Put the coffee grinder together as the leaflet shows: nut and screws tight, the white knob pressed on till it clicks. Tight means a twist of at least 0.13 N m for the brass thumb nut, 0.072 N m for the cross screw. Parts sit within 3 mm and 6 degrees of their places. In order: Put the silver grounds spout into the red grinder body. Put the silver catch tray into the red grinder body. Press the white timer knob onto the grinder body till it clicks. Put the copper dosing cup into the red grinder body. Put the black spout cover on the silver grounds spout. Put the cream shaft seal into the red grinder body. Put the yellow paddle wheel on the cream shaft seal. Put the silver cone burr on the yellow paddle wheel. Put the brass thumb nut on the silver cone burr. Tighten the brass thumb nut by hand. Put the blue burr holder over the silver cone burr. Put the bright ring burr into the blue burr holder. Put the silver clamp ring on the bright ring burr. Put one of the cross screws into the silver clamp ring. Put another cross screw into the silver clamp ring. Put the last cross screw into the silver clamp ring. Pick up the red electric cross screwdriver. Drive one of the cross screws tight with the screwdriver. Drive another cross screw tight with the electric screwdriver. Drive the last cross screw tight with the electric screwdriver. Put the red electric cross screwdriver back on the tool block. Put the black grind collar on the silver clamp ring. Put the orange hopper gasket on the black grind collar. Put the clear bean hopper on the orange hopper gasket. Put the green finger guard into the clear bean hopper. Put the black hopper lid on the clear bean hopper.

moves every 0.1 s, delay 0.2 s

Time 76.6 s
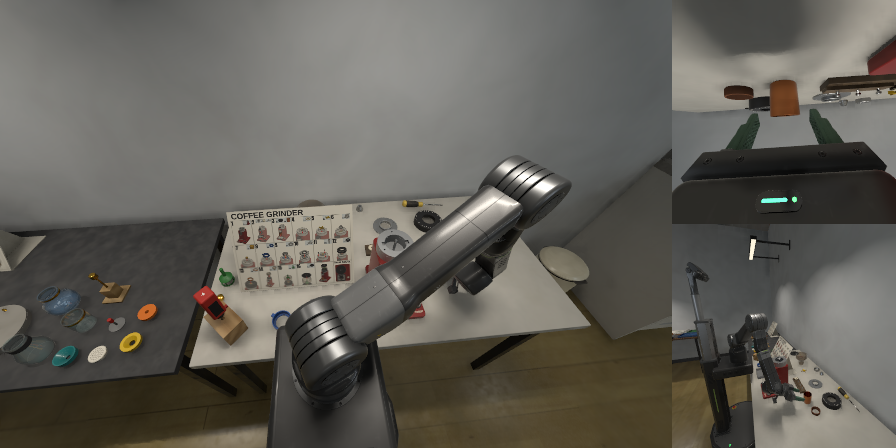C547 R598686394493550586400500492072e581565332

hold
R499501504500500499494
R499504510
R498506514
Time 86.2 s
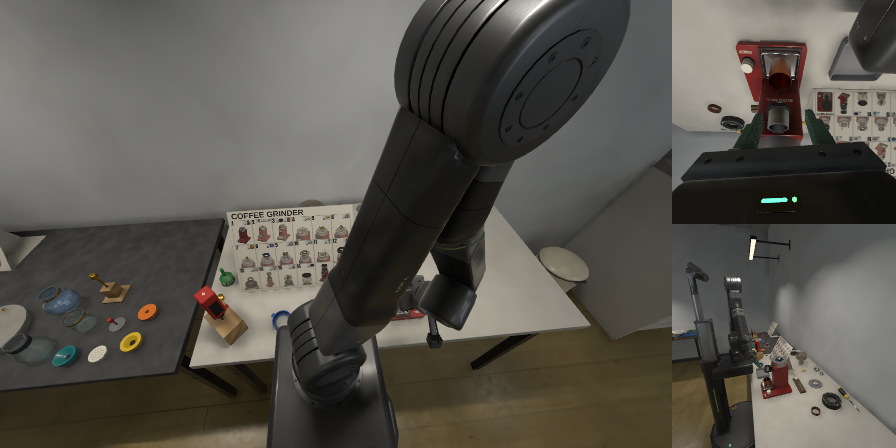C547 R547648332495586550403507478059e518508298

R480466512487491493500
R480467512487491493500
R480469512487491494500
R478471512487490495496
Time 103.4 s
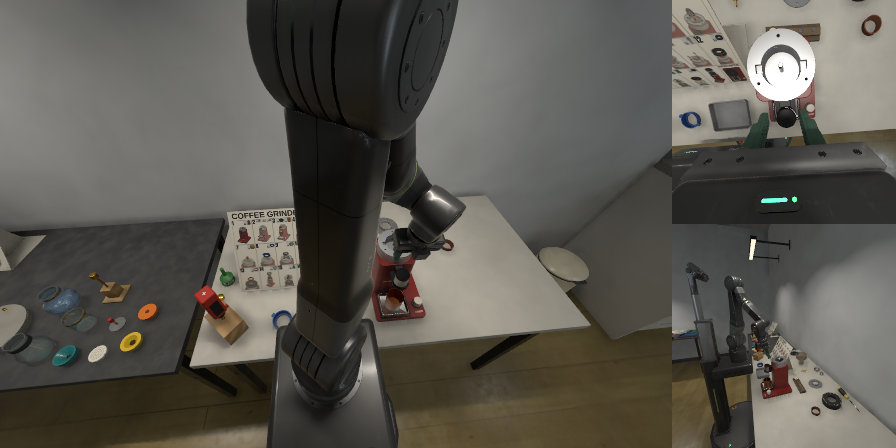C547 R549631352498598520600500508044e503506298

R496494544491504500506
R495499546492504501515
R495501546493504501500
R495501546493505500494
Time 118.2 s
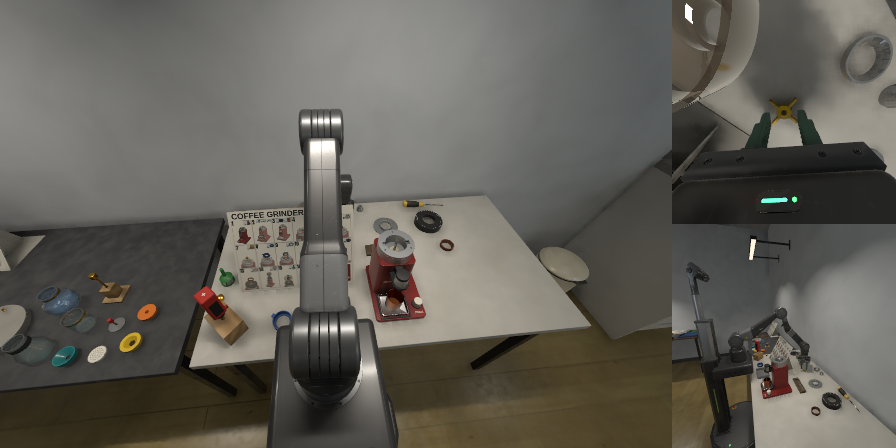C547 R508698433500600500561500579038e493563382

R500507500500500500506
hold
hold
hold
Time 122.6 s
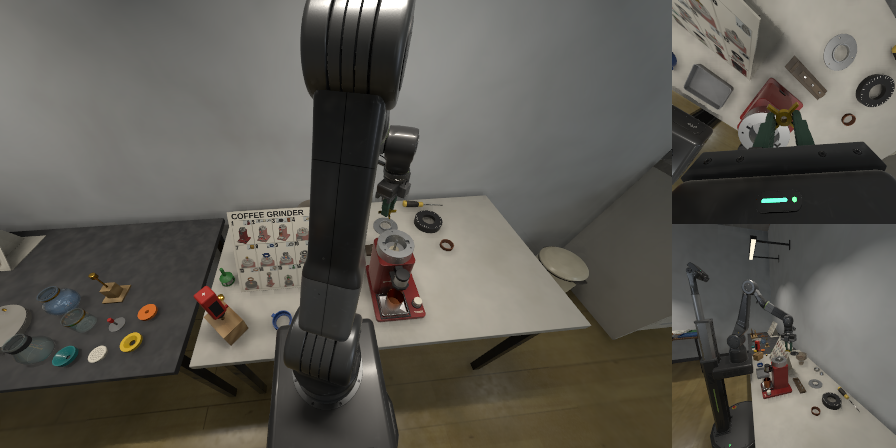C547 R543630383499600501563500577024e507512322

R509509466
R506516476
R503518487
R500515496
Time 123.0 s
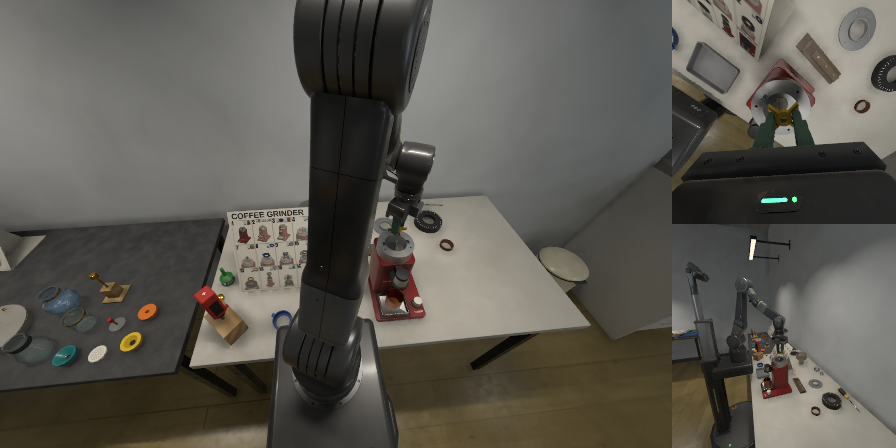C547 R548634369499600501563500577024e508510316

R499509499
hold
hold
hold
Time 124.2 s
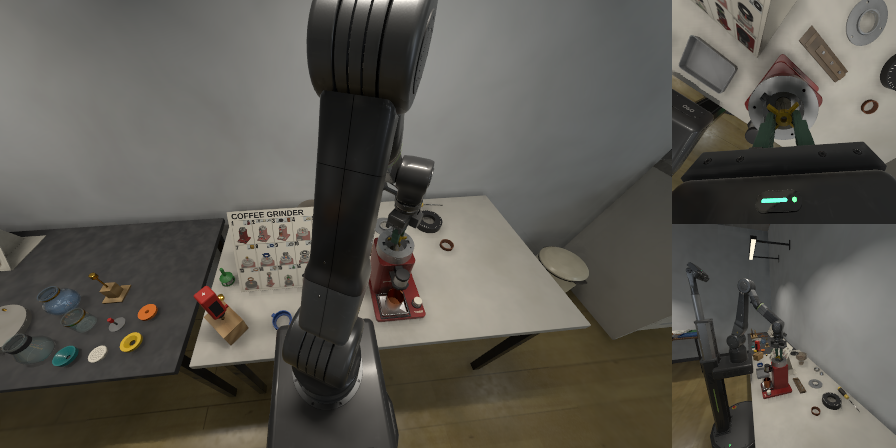C547 R548639368499600500563500577024e510511320

R499504499
R500504499
R500505499
R499507499
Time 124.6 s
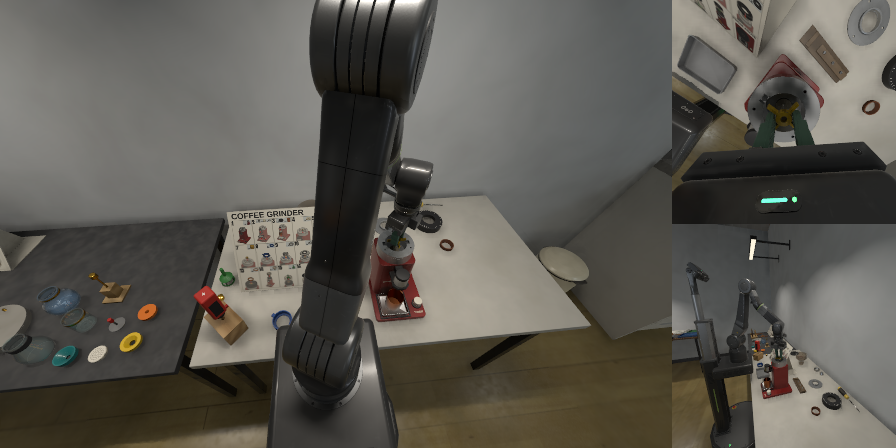C547 R548641368499600500563500577024e510512321

R499509499
R499510500
R500510500
R500509500
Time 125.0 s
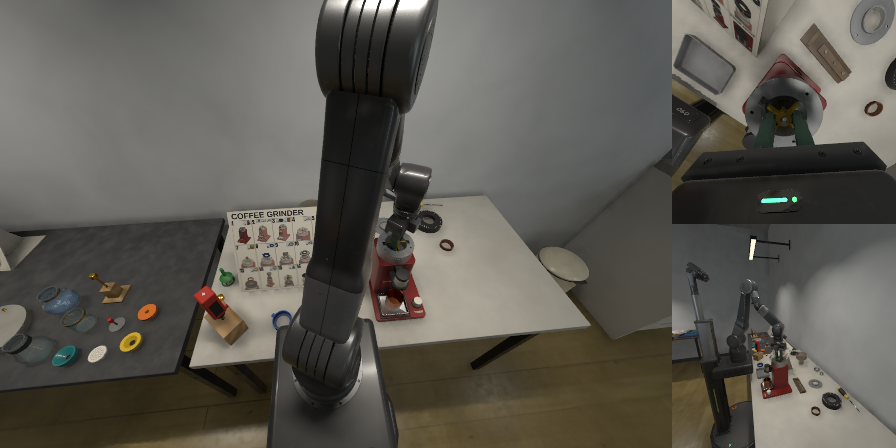C547 R548645368499600500563500577024e512513324

R500507500
R500506500
R499504500
R499502500
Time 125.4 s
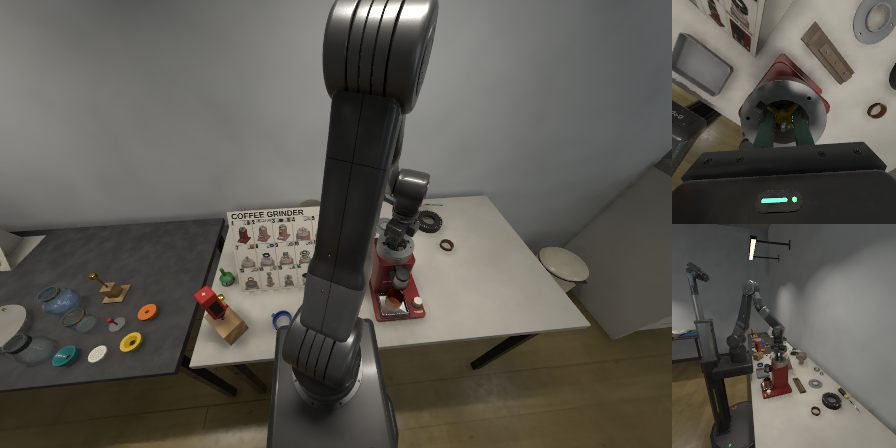C547 R548648368499600500563500577024e513514327

hold
hold
R500500499500500499514
R500500499500500499507
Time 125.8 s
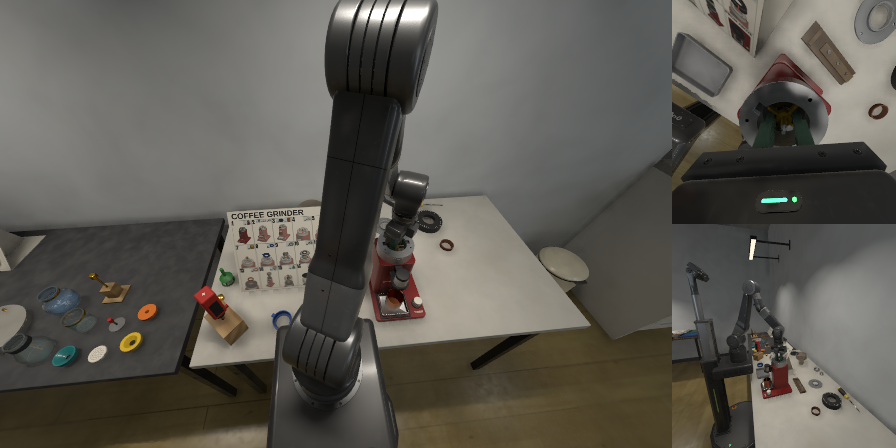C547 R548649368499600500563500577024e513515328

hold
hold
hold
hold
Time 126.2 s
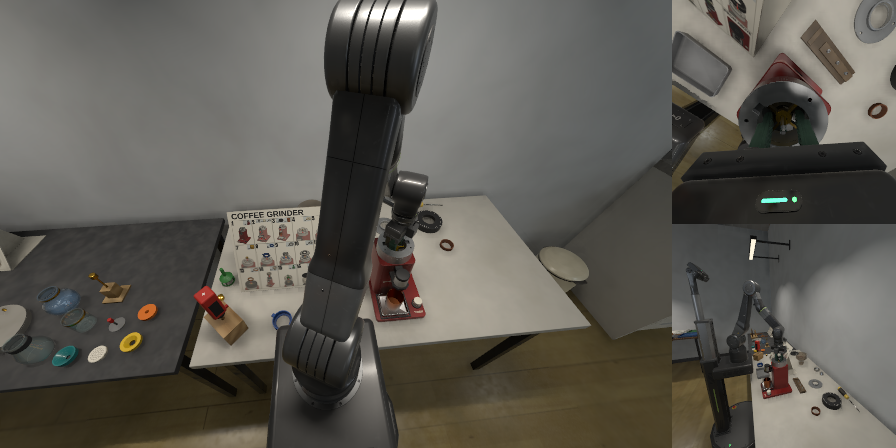C547 R548649368500600500563500577031e513515328

hold
hold
hold
hold
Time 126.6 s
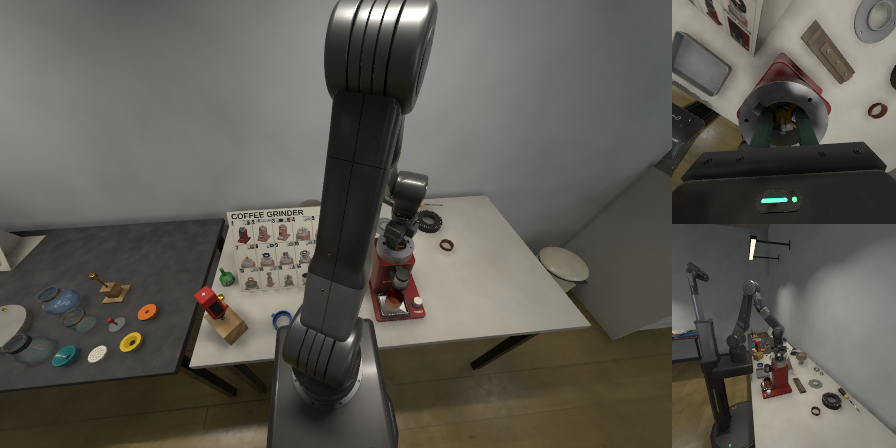C547 R548649368500600500563500577031e513515328

R498488500
R498474501500500500515
R499463504500501500500
R500460511500502500500
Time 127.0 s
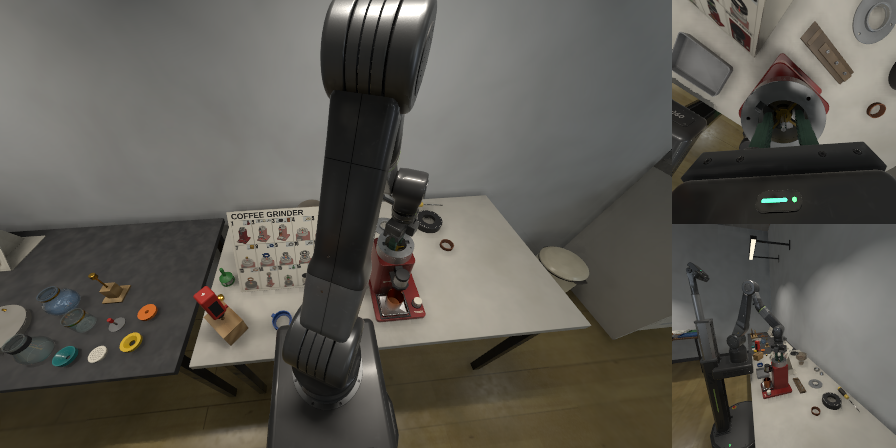C547 R547644368500600500563500577031e511513323

R499469524500505500500
R497480537500509500500
R496488544500510501500
R495491545500510501500
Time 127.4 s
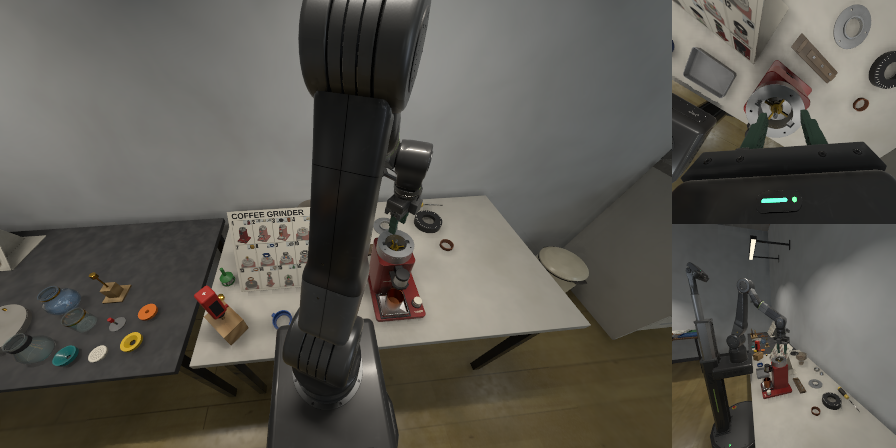C547 R547630379500600500569500572046e508511320

R494499544501511500500
R492508544501511500500
R492514544501511500500
R493518543502512501500
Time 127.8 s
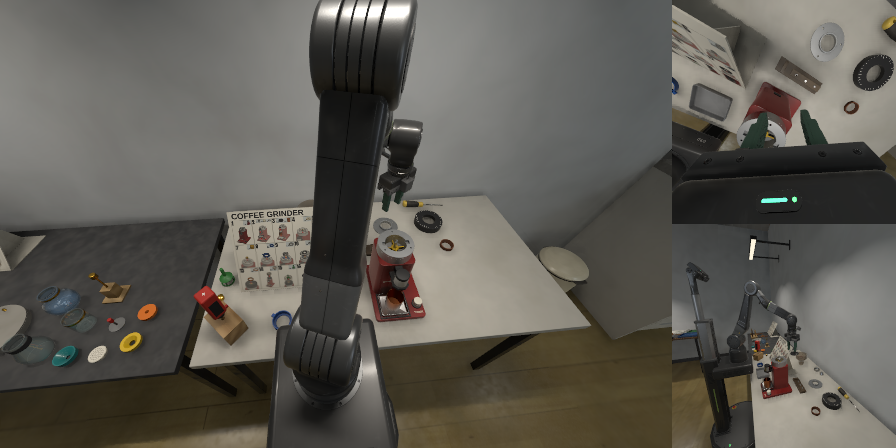C547 R545630399500600500580500560046e509516333

R493519542502512501500
R493519541502512500500
R492519541502512500500
R493519541502512500500
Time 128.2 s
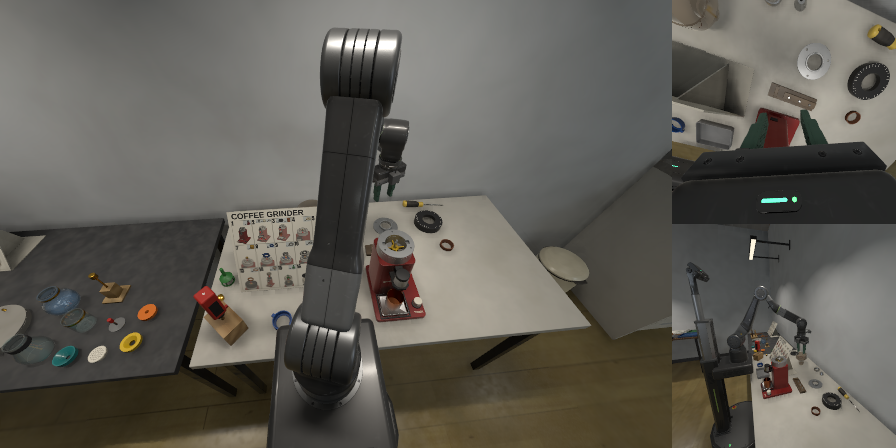C547 R542639418499600502590500544046e510526348

R493519541501512501500
R492519541501511501500
R492519541502511500500
R491520540502512500500
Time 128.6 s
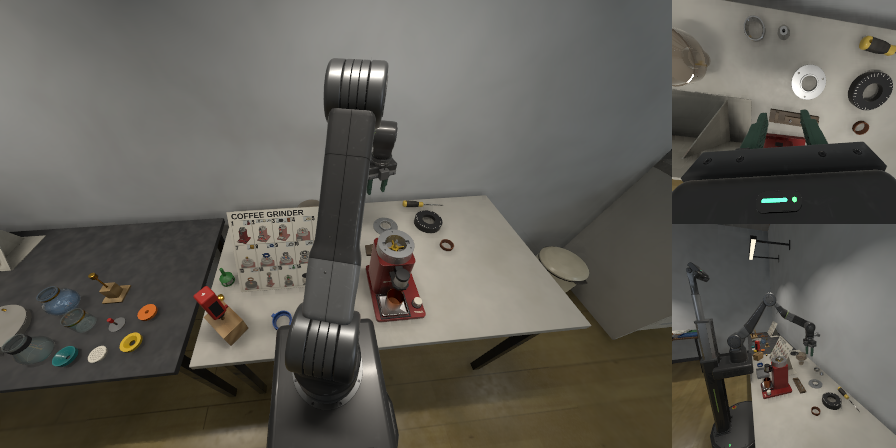C547 R539647436499600503596500527046e510538363

R491522539502512500500
R492526537502511500500
R492534529501509500500
R493541521501507500500
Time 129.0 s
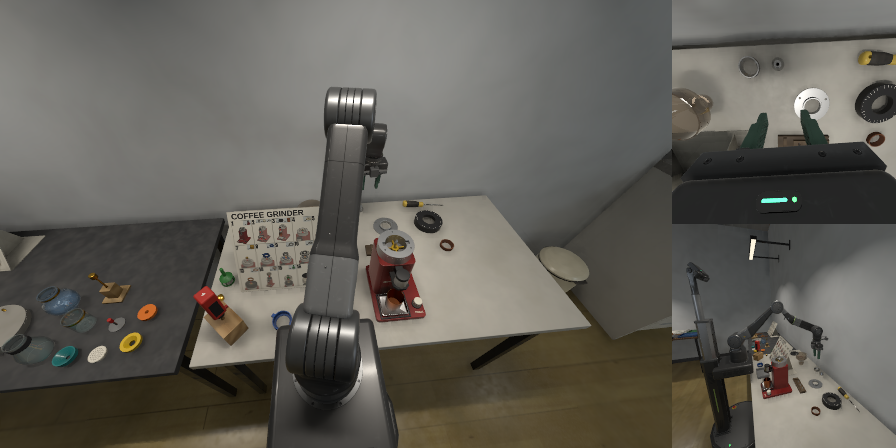C547 R536658454500600505600500509046e508553375

R494543517501506500500
R495541515501505500500
R495536513501505500500
R495530511501504500500
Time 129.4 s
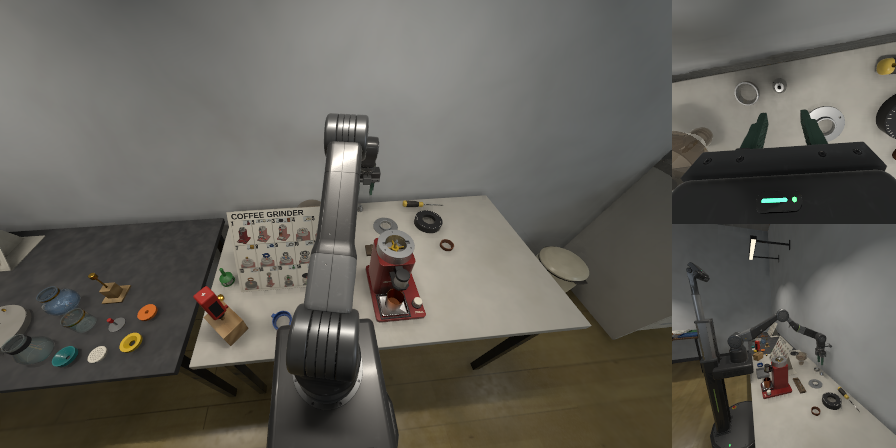C547 R533674462500600505600500500046e508565383

R496522508501503500500
R498515505
R499507502
hold
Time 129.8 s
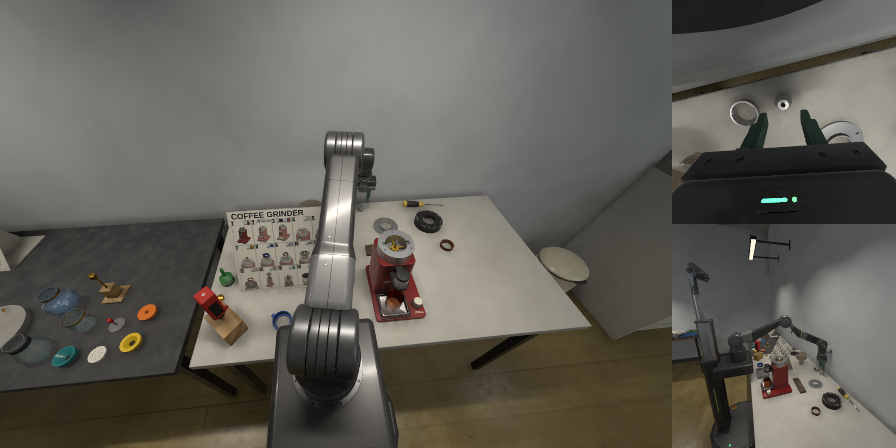C547 R532687467500600506600500494046e507579388

hold
R500503498500500500503
R500508498
R500513499
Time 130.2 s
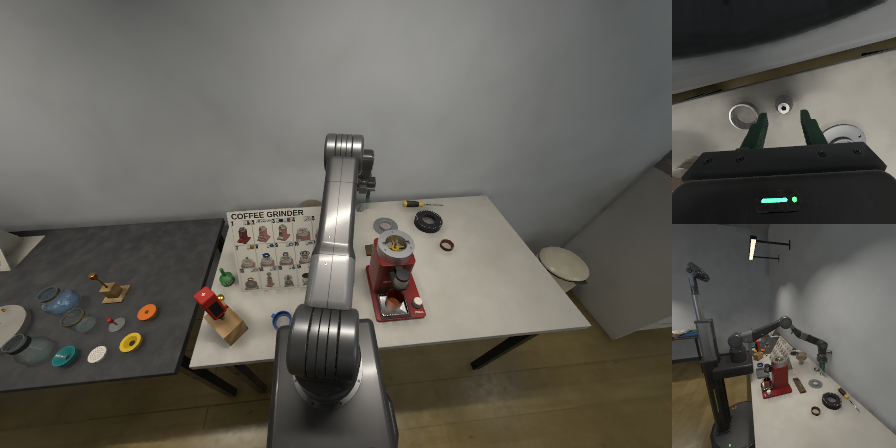C547 R532689467500600506600500495046e507580389

R500514500500500500496
R500516499
R499516499
R499514499
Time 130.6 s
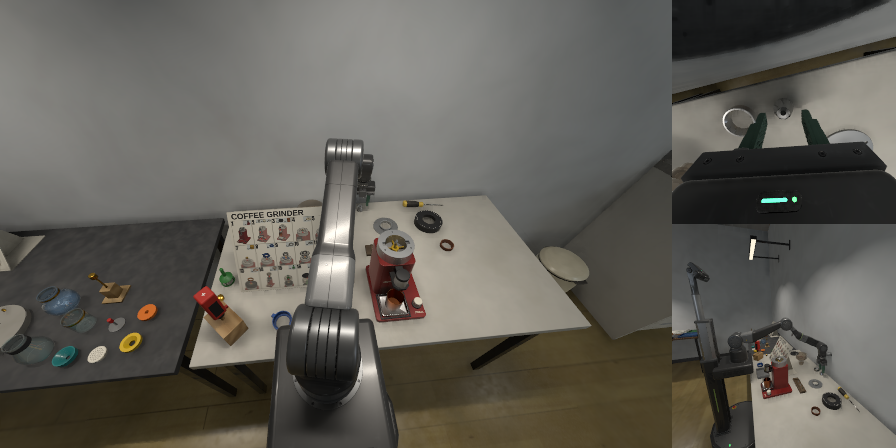C547 R532694467500600506600500494049e507584390

R499512499
R499508499
R499505499
R499502499
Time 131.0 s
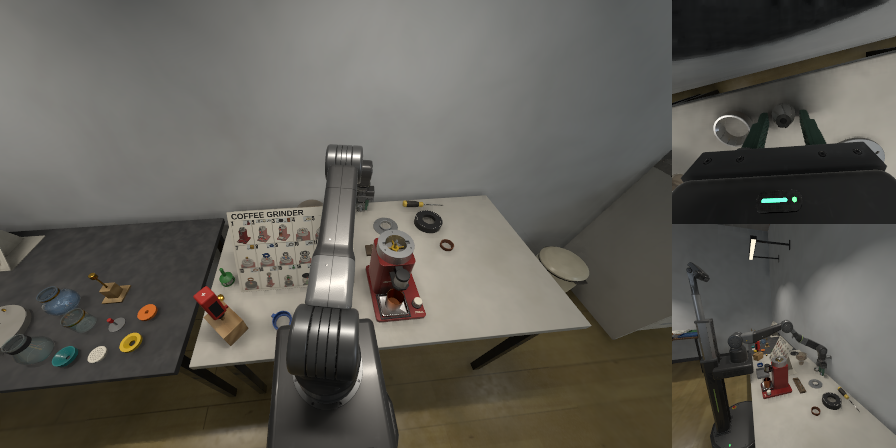C547 R531701467500600506600500494044e507589391

hold
hold
R500499499500500500488
hold
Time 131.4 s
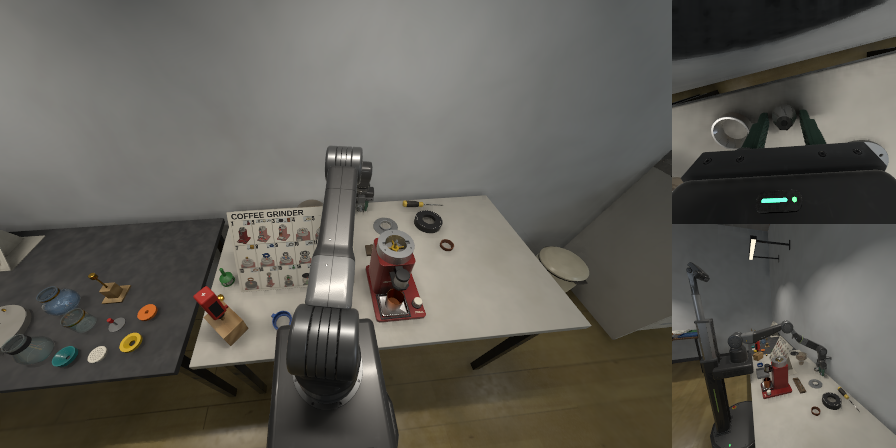C547 R531702467500600506600500495044e507590391

hold
hold
hold
hold
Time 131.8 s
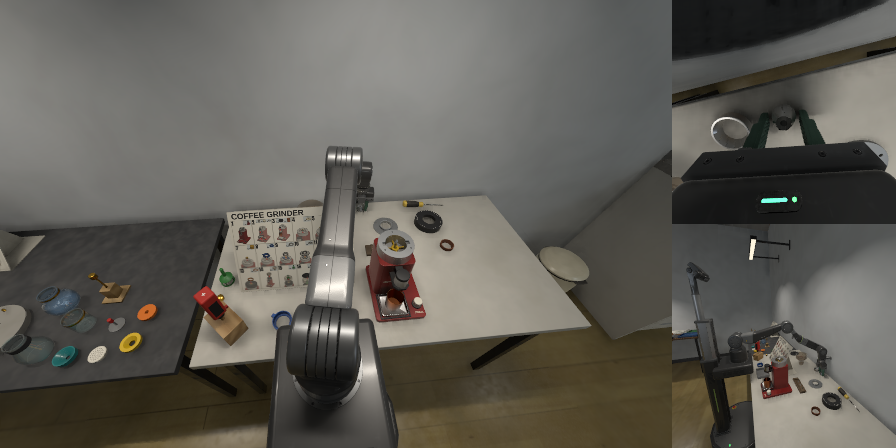C547 R531702467500600505600500494034e507590391

hold
hold
hold
hold
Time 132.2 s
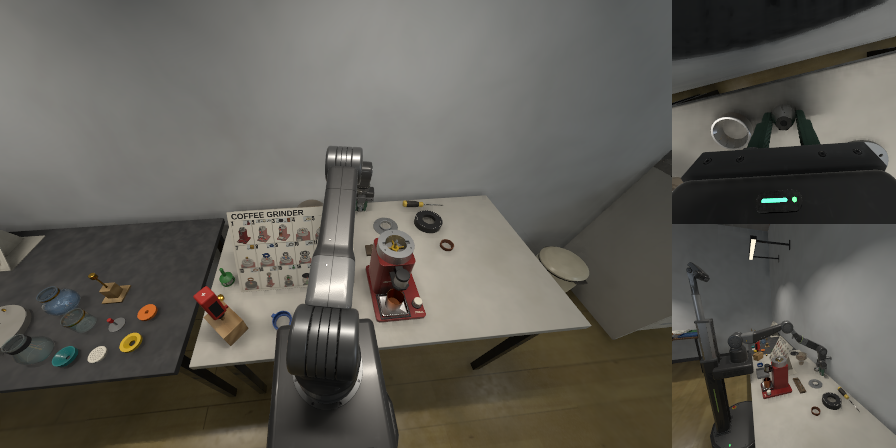C547 R531702467500600505600500495034e507590391

R500489498
R501477497
R501467496
R501461496
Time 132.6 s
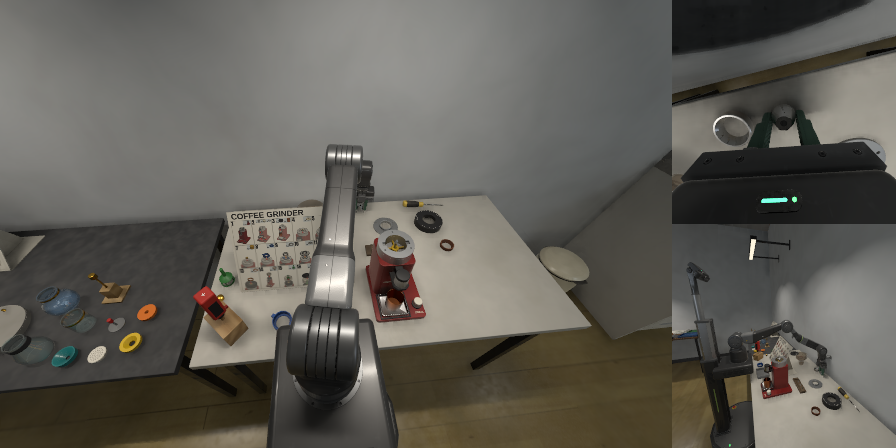C547 R532697466500600506600500494034e507586390

R499459495
R498459494
R499460492
R502460489
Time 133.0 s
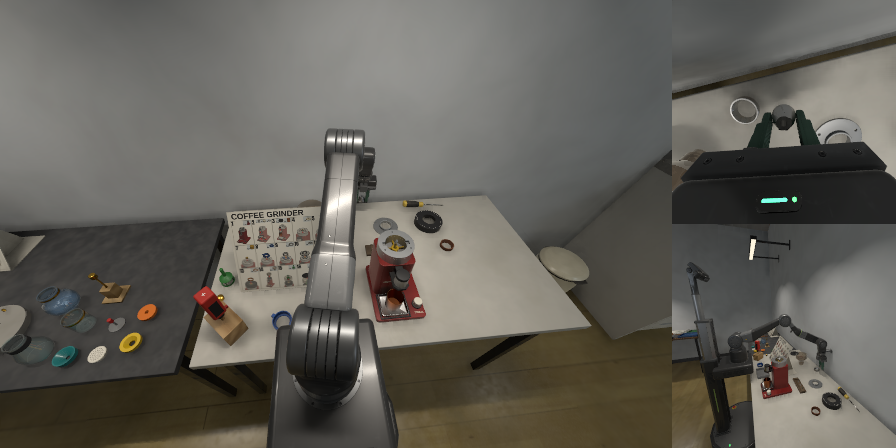C547 R532680465500600506600500494034e507573386

R505461483
R506463478
R506466475
R506467474
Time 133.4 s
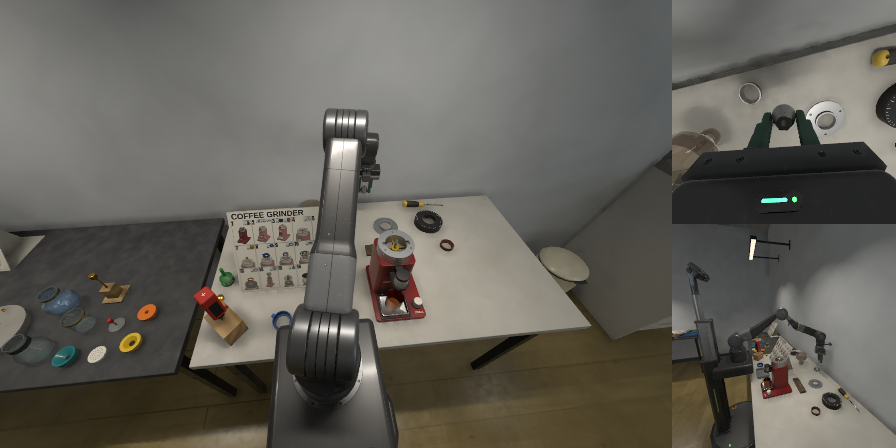C547 R533666459500600506600500495034e507562381

R507467474
R507466474
R507466473
R507466473
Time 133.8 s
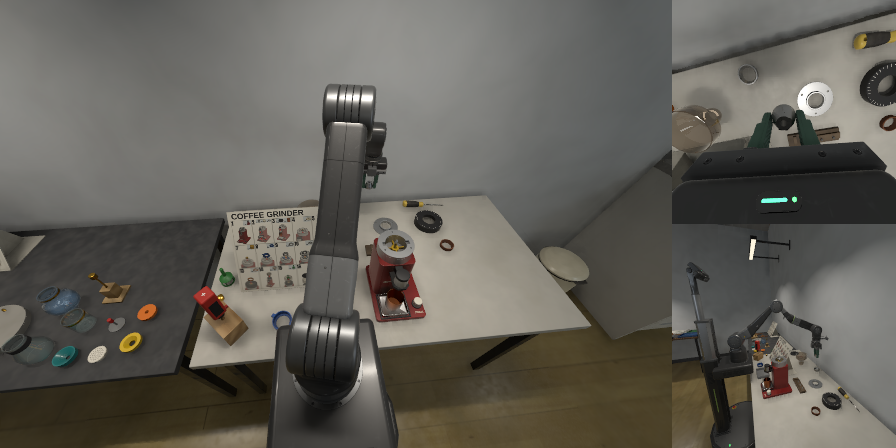C547 R537649447500600506600500494034e508544368

R507468472
R506470470
R505477466
R505484462
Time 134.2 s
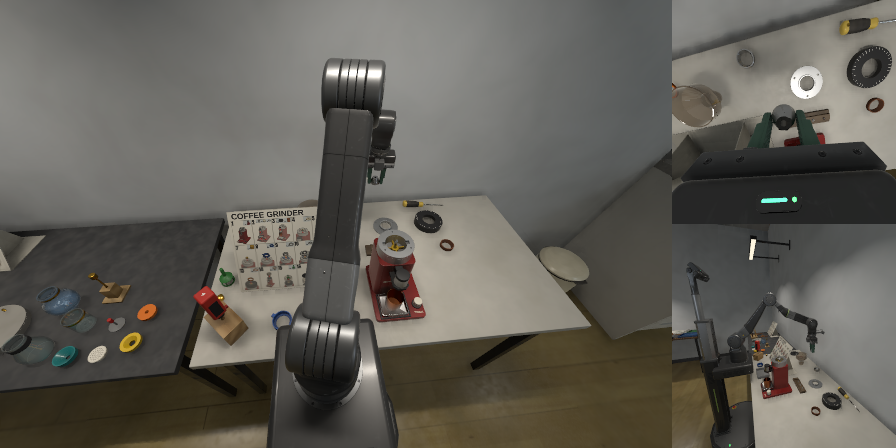C547 R540636435500600506600500495034e509532356

R505491459
R504495459
R503498459
R504498459
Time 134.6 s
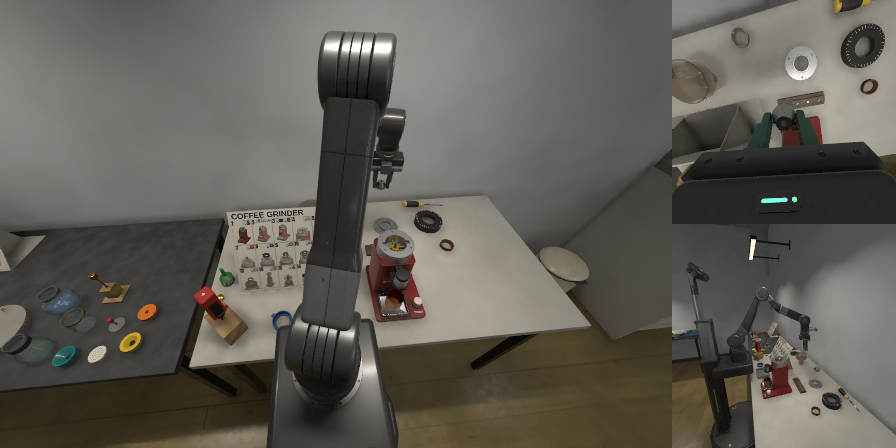C547 R542631418500600506600500495034e509522343

R504498459
R504499459
R505499459
R505498459
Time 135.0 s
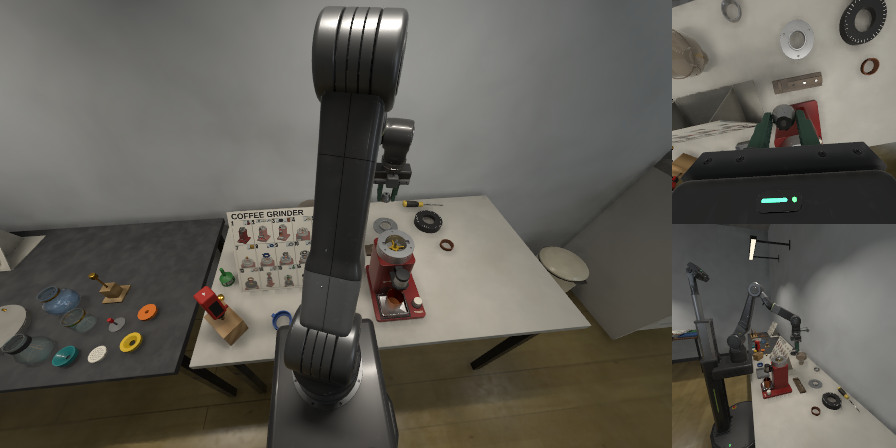C547 R544631400500600506600500494034e508516332

R505497458
R505497458
R505498458
R504501461
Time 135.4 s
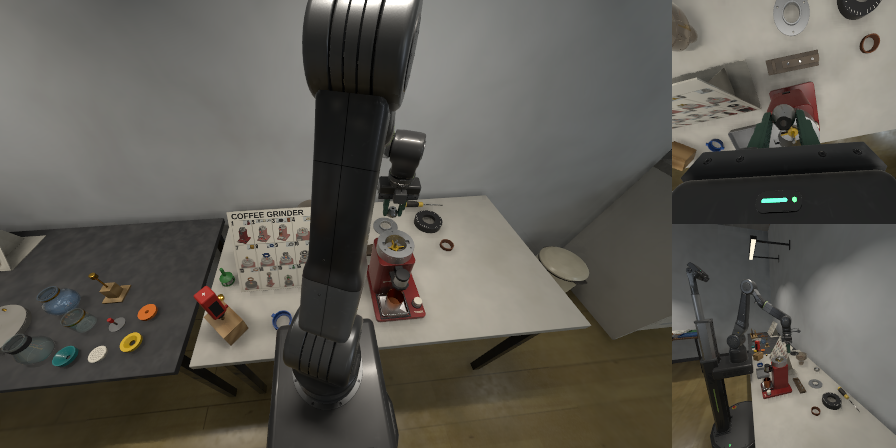C547 R546630382500600506600500495034e508511320

R503509470
R501516480
R500517490
R500514497
